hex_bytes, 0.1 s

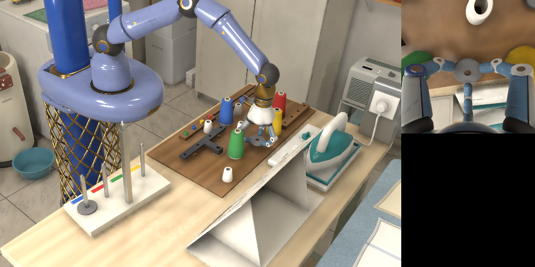R 226 884 1170, 0 100 0, 99 0 17, 48, tips 0 -33 135, 27 16 133, -27 16 133. Base. Camera 916, 2 59 80, 100 -4 0

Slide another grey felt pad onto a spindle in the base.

7FB7FD794800800800C4E800800800800800800800800800800800800
